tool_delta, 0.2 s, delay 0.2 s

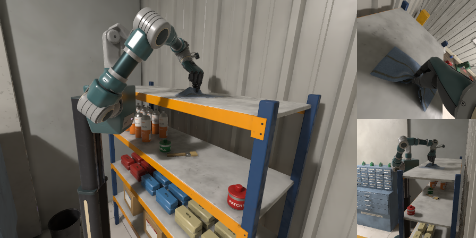R 87 54 855, 0 100 1, 64 1 -77, 0, tips 15 43 125, 16 58 127, 6 45 63, -10 41 57, -21 41 51. Camera 1490, 1 24 97, 100 -3 0

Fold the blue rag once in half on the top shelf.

R500502490500500500501t504537481i508461479m500501500r499502499l500500500
